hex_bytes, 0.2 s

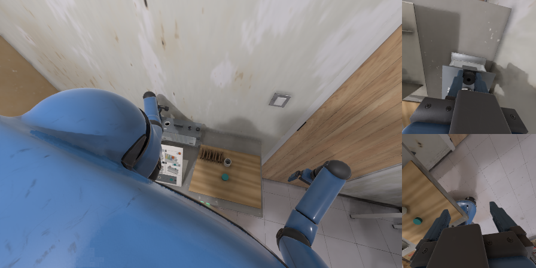R 516 720 181, 0 100 0, 79 0 -62, 94. L -318 775 662, 0 100 0, 23 0 97, 29. Base. Head 38 55. Camera 936, 0 82 57, 100 0 0

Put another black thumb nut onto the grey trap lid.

8008008008008008000007F07F97F4800800800FC2800800800800800
